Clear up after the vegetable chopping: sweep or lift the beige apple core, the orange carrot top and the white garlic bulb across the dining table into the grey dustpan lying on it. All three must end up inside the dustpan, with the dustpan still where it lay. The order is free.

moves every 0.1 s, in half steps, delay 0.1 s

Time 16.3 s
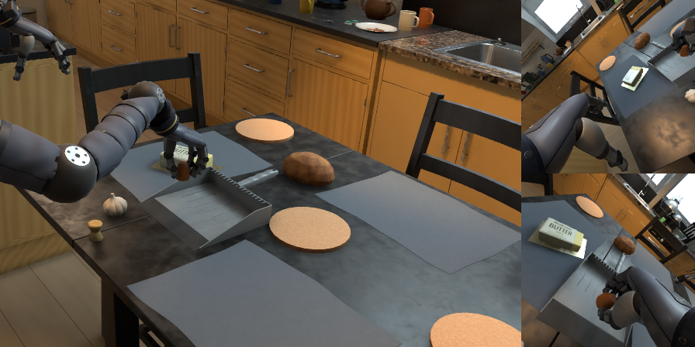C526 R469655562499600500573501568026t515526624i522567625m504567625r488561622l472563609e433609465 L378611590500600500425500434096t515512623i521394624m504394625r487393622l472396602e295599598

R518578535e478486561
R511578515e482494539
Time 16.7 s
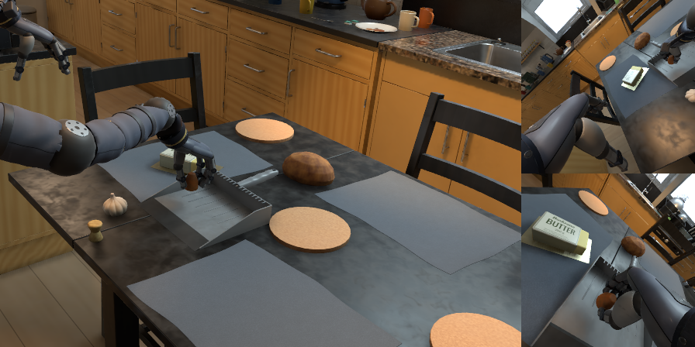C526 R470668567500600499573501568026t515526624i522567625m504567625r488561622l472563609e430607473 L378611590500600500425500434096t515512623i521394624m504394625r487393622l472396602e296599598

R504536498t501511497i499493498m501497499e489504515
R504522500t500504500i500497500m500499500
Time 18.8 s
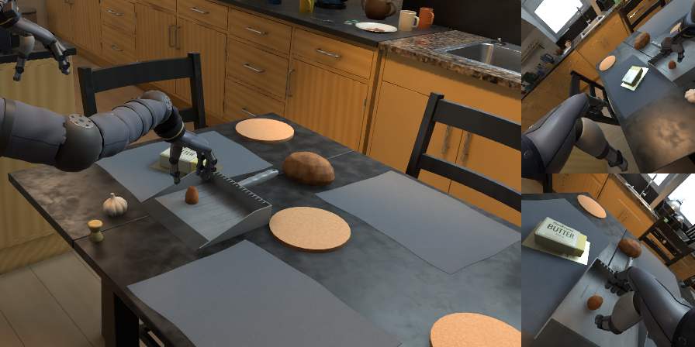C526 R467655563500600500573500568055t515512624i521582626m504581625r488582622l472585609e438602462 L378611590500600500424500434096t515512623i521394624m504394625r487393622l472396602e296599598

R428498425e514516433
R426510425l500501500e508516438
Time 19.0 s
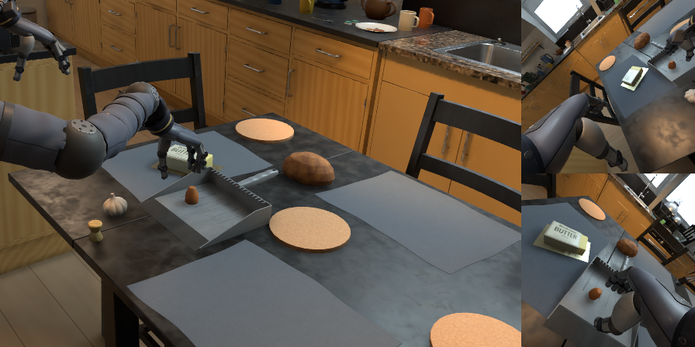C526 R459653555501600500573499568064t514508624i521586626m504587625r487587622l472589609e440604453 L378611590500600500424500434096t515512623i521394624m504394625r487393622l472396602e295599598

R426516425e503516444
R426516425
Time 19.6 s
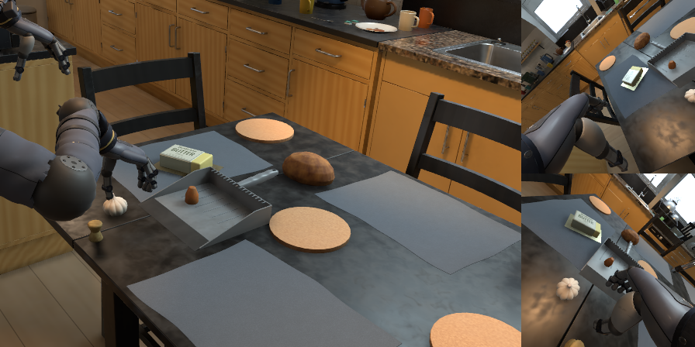C526 R435656531500600500573499568066t514506624i521587626m504587625r488588622l472590609e440608432 L378611590500600500425500434096t515512623i521394624m504394625r487393622l472396602e295599598

R451512451
R466510464
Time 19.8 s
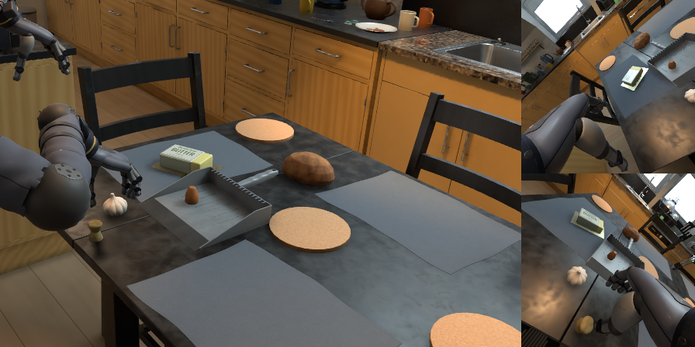C526 R428657524500600500573499568066t514506624i521587626m504587625r488588622l472590609e439608428 L378611590500600500424500434096t515512623i521394624m504394625r487393622l472396602e295599598

R483508479
R496506494
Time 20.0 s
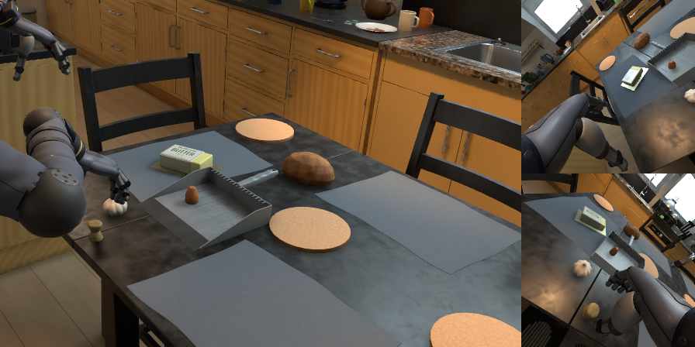C526 R425657521500600500573500568066t514506624i521587626m504587625r488588622l472590609e439609426 L378611590500600500424500434096t515512623i521394624m504394625r487393622l472396602e295599598

hold
hold
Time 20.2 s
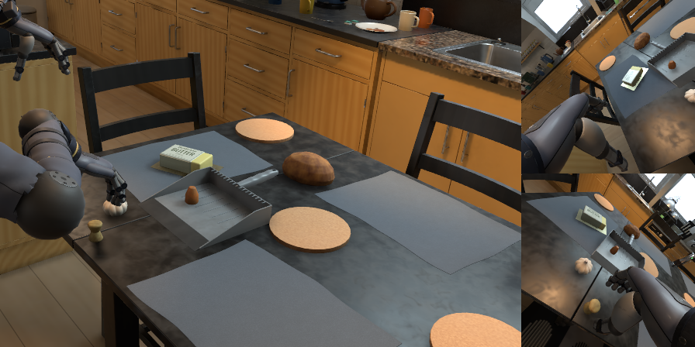C526 R424657521500600500573500568066t514506624i521587626m504587625r488588622l472590609e439609426 L378611590500600500425500434096t515512623i521394624m504394625r487393622l472396602e295599598

R502528498
R502554498
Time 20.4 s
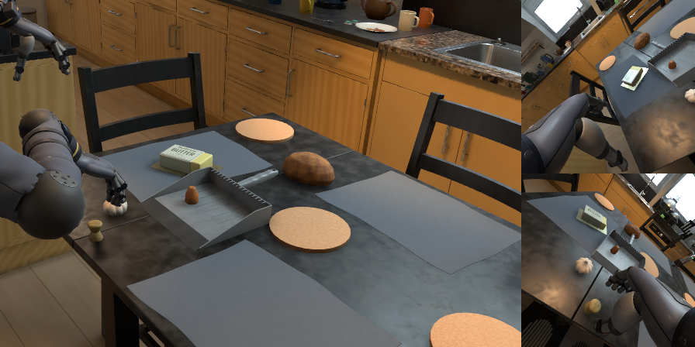C526 R425658521500600500573500568066t514506624i521587626m504587625r488588622l472590609e439609426 L378611590500600500425500434096t515512623i521394624m504394625r487393622l472396602e295599598

R502564498500500500500
R502558498t501504500i500497500m500496500r500496500l500496500
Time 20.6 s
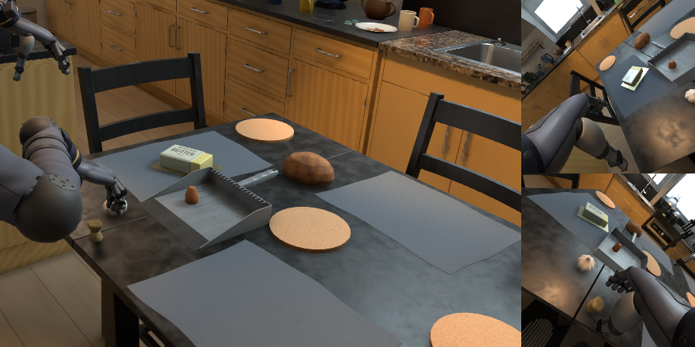C526 R424664521500600500573500568066t514506624i521587626m504587625r488588622l472590609e437612426 L378611590500600500425500434096t515512623i521394624m504394625r487393622l472396602e295599598

R502548498t501505500i500490500m500495500r500490500l500490500
R504536500l500495500
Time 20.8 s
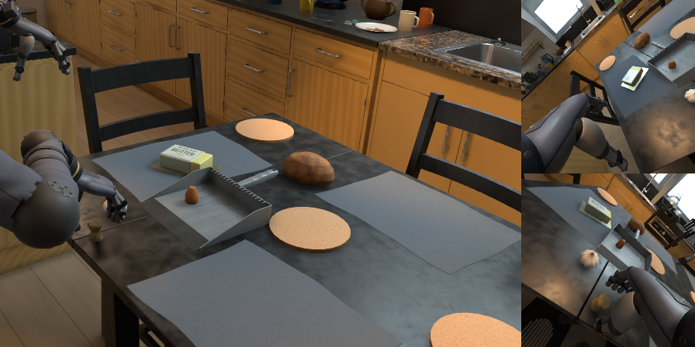C526 R424671520500600500573500568060t515509624i521584626m504584625r488584622l472585609e436614426 L378611590500600500424500434096t515512623i521394624m504394625r487393622l472396602e295599598

R502522500t500505500i500496500m500495500r500495500l500496500
Rt500504500i500498500m500495500r500498500l500498500
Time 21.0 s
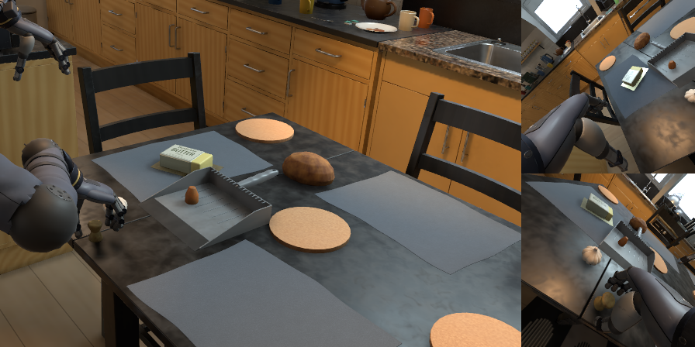C526 R424673520500600500573500568054t515511624i521578626m504582625r488579622l472583609e436614426 L378611590500600500424500434096t515512623i521394624m504394625r487393622l472396602e295599598

Rt500504500m500495500
Rt500507500i500495500m500493500r500495500l500494500
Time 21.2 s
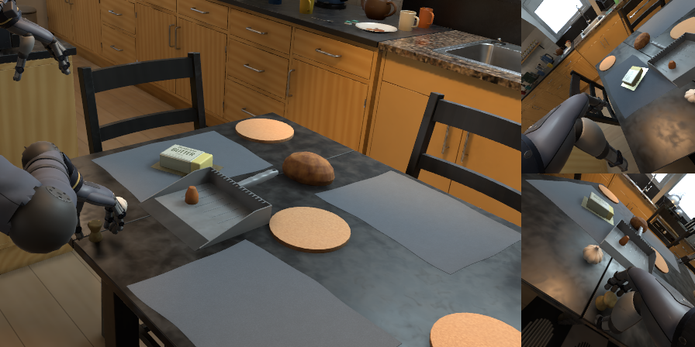C526 R424673520500600500573500568050t515514624i521578626m504579625r488579622l472581609e436615426 L378611590500600500424500434096t515512623i521394624m504394625r487393622l472396602e295599598

Rt500511500i500487500m500488500r500487500l500488500
Rt500511500i500487500m500488500r500487500l500488500
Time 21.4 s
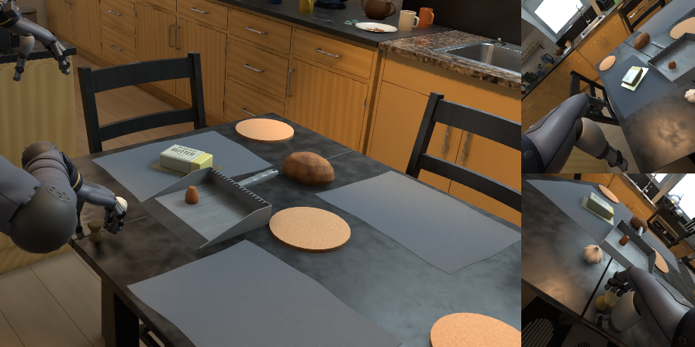C526 R424673520500600500573500568044t515517624i521576626m504576625r488576622l472578609e436614426 L378611590500600500424500434096t515512623i521394624m504394625r487393622l472396602e295599598

Rt500511500i500486499m500488500r500487499l500488500
Rt500511500i500493499r500494499l500495500
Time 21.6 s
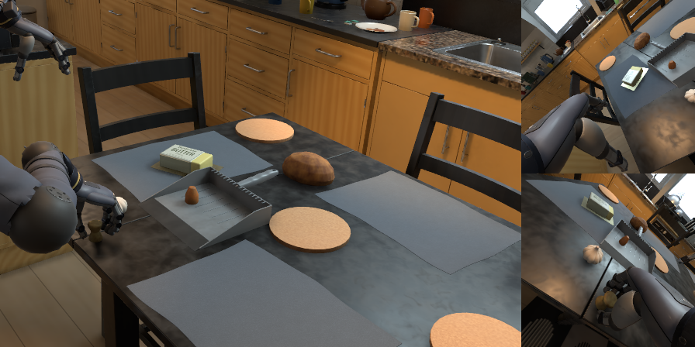C526 R424673520500600500573500568024t515526625i521564626m504566625r488565622l472567609e436614426 L378611590500600500424500434096t515512623i521394624m504394625r487393622l472396602e295599598

Rt500509500i500495500m500495500r500495500l500494500
Rt500504500m500496500r500497500
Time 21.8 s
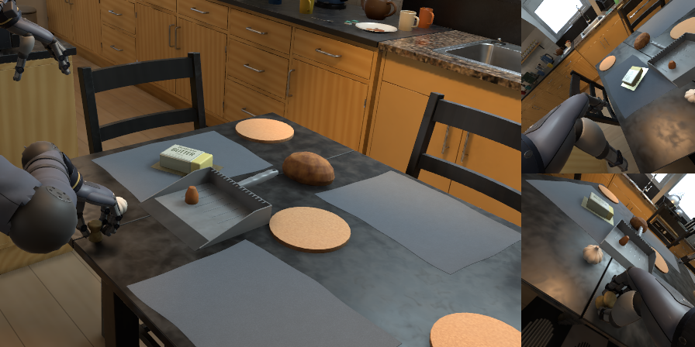C526 R424673520500600500573500568017t515530625i521561625m504562625r488562621l472565609e436614426 L378611590500600500424500434096t515512623i521394624m504394625r487393622l472396602e295599598

Rt500501499i500498500m501500500r500495500l500494500
Rt500505498i500496498m500499499
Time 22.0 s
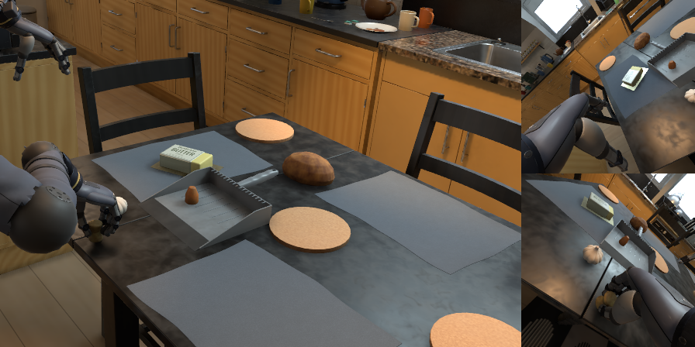C526 R424673520500600500573500568015t515531625i521561626m504561625r488560622l472562609e436614426 L378611590500600500424500434096t515512623i521394624m504394625r487393622l472396602e295599598

Rt501510496i500494497
Rm500498499
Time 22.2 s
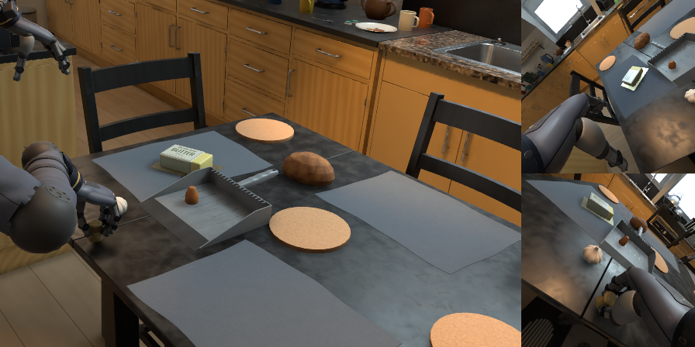C526 R424673520500600500573500568014t515532624i521560625m504561625r487557621l472559609e436614426 L378611590500600500424500434096t515512623i521394624m504394625r487393622l472396602e295599598

Ri499494498
Rt501509498i499492498m500496499r500498500l500499500
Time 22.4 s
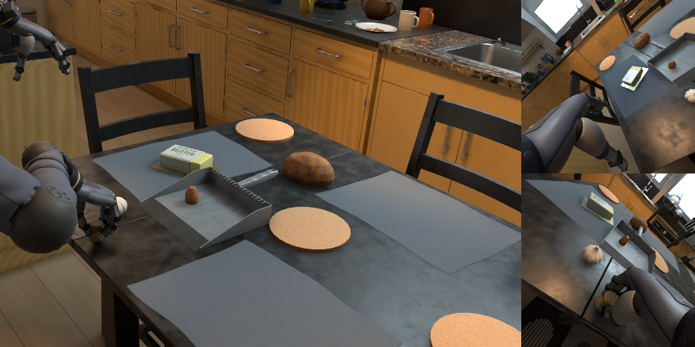C526 R424673520500600500573500568013t515533623i522561625m504561625r488557621l472558609e436614426 L378611590500600500425500434096t515512623i521394624m504394625r487393622l472396602e295599598

hold
Rt501506498i500493498m500497499
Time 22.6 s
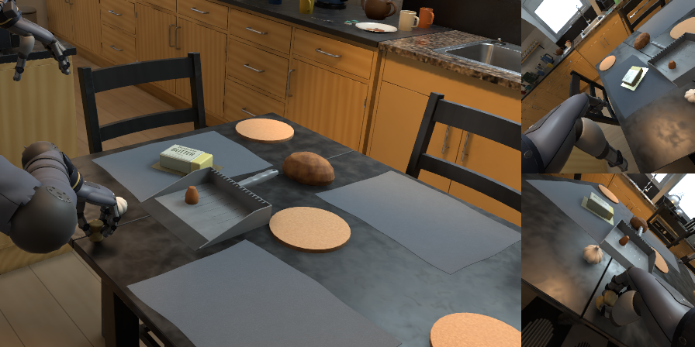C526 R424673520500600500573500568012t515533624i521560625m504560625r488556621l472558609e436614426 L378611590500600500425500434096t515512623i521394624m504394625r487393622l472396602e295599598

R504500500t501507498
R504480498
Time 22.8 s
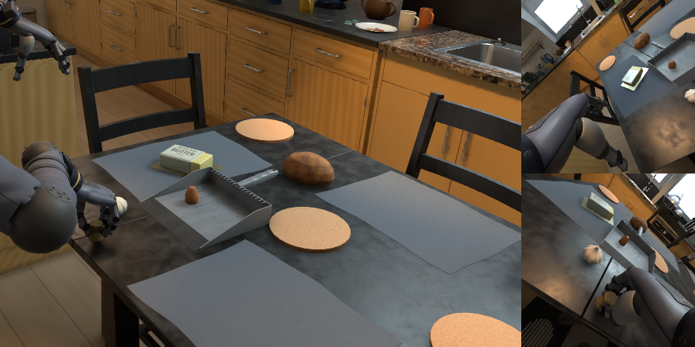C526 R424673520500600500573500568012t515532624i521560625m504560625r488555621l472558609e436614426 L378611590500600500425500434096t515512623i521394624m504394625r487393622l472396602e295599598

R504454500t502508498l501499500
R512430505
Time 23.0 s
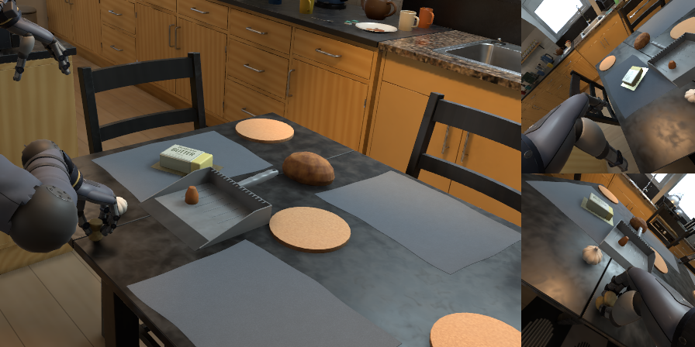C526 R424670520500600500573500568012t515532624i522560625m504560625r488555621l472557609e437612425 L378611590500600500425500434096t515512623i521394624m504394625r487393622l472396602e295599598

R521416511500502500500
R546428529 L504502500
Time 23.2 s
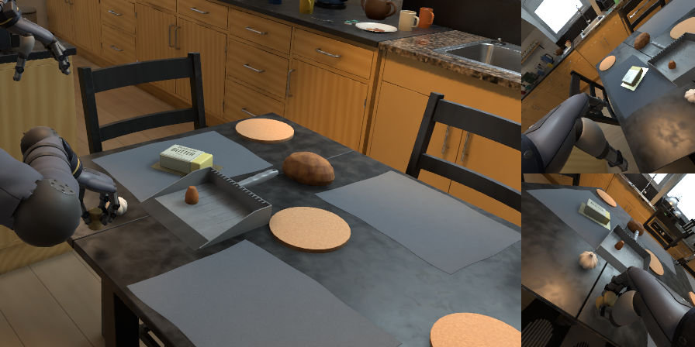C526 R426661521500600500573500568012t515532624i522560625m504560625r488555621l473557609e439608426 L378611590500600500424500434096t515512623i521394624m504394625r487393622l472396602e295599598

R573454545498502502500
R587480555498504502500e508490559
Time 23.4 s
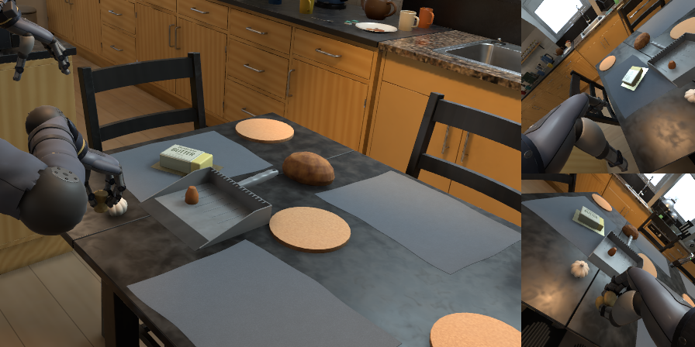C526 R431653525500600500574500567012t515532624i522560625m504560625r488555621l473557609e441605430 L378611590500600500424500434096t515512623i521394624m504394625r487393622l472396602e295599598

R593496558
R593502558502502500500
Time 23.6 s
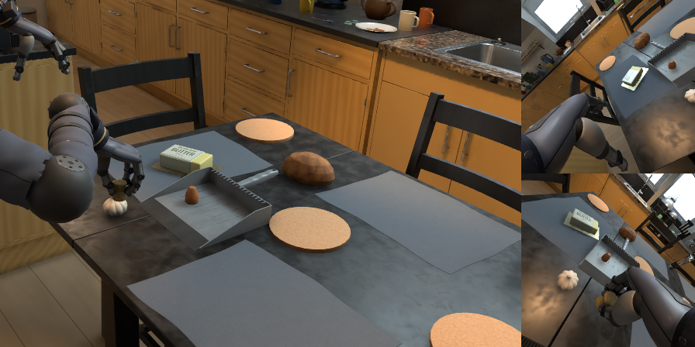C526 R441652531499600499575501566012t515532624i522560625m504560625r488555621l473557609e441605435 L378611590500600500425500434096t515512623i521394624m504394625r487393622l472396602e295599598

R593502558t501510497i499493498
R593504558502502498500t502512497i499492498m500497499
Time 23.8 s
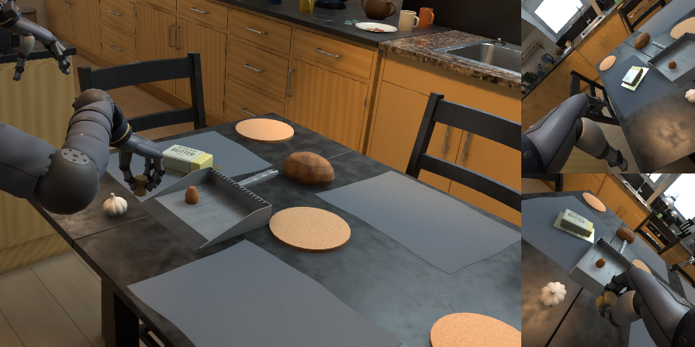C526 R451651538499600499575501566012t515532624i522560625m504560625r488555621l473557609e442603440 L378611590500600500425500434096t515512623i521394624m504394625r487393622l472396602e295599598

R595506558500504498500
R595510558t502512497i499491497
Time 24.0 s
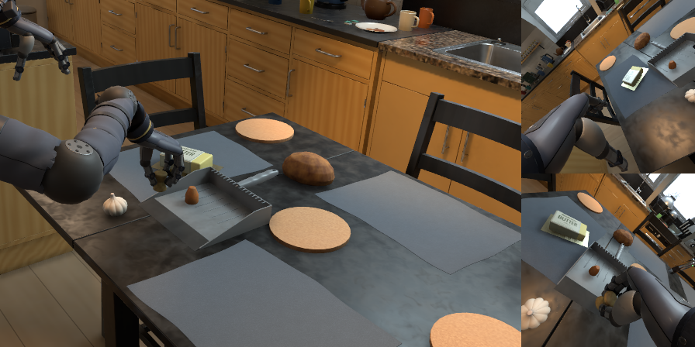C526 R461651544500600500576501565012t515533624i521560625m504560625r488555621l473557609e441602447 L378611590500600500425500434096t515512623i521394624m504394625r487393622l472396602e296599598

R589520558
R573548547502502498500
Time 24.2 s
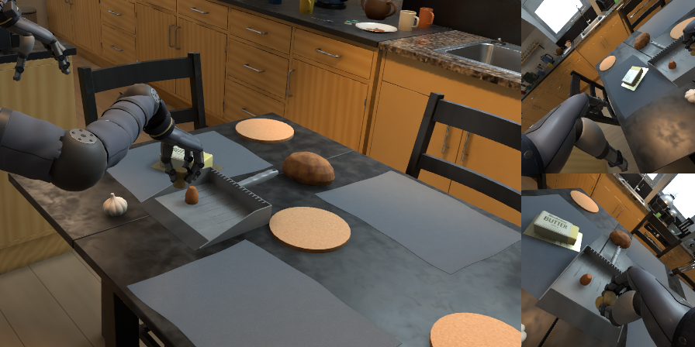C526 R471652551499600499576501565012t515533624i521560626m504560625r488555621l473557609e440601455 L378611590500600500425500434096t515512623i521394624m504394625r487393622l472396602e296599598

R554572531502504498500
R529580516
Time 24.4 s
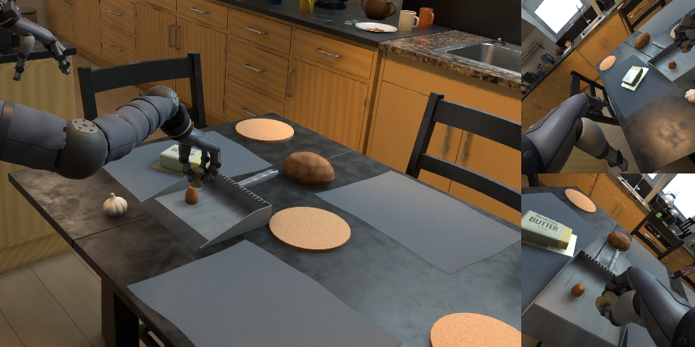C526 R478658555499600500577501564012t515533624i521560625m504559625r488555621l473557609e437603462 L378611590500600500425500434096t515512623i521394624m504394625r487393622l472396602e295599598

R512572505
R504556500
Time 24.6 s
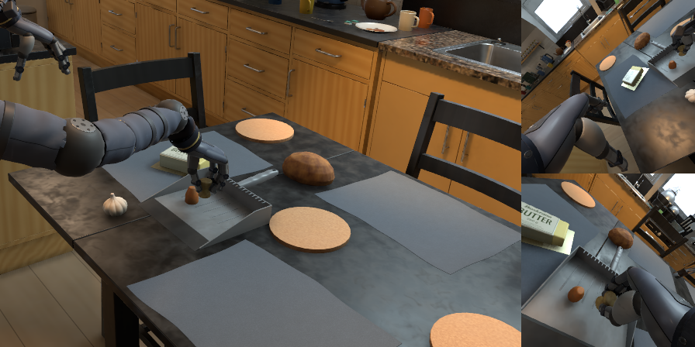C526 R480665557499600500577501563012t515533624i521560625m504559625r488555621l473557609e435605465 L378611590500600500425500434096t515512623i521394624m504394625r487393622l472396602e296599598

R502540500t501508498i500493498
R502524500t500503499i500498499m500499499
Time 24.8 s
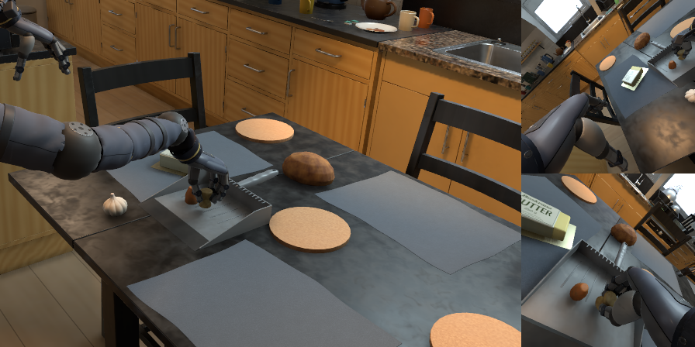C526 R480670557500600500577500563012t515533624i521560625m504559625r488555621l473557609e434607466 L378611590500600500424500434096t515512623i521394624m504394625r487393622l472396602e296599598

Rt500499500i500501500m500501500r500501500l500501500
Rt500498500i500502500m500503500r500503500l500503500
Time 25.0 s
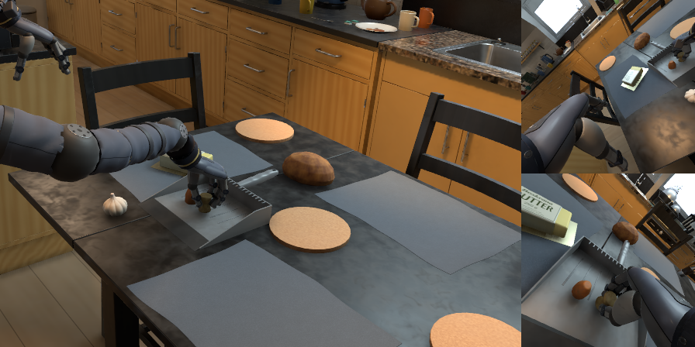C526 R480672557500600500578500563013t515532624i521560625m503559625r488555621l473557609e434607466 L378611590500600500424500434096t515512623i521394624m504394625r487393622l472396602e296599598

R504504500t500497500i500503500m500504500r500504500l500504500
Rt500496500i500504500m500505500r500505500l500505500
